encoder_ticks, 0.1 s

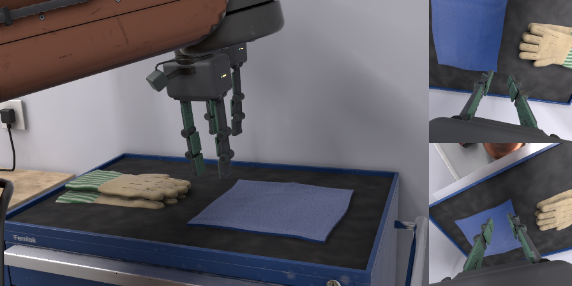R joints 103 17 -79 66 -83 83 -147, 537 169 1075, 11 5 -99, -60 80 -3, 41. L joints 103 69 -98 90 111 -79 74, 644 353 1094, 1 -3 -100, -60 80 -3, 41. Torso joints 440. Camera 219 -660 1345, 35 90 -26, 92 -38 -5
3222,2236,1147,2802,1103,2995,380,41,3216,2838,936,3074,3309,1152,2890,41,440

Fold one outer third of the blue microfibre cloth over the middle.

3203,2188,1133,2780,1077,2957,342,41,3176,2798,919,3062,3279,1214,2962,41,441
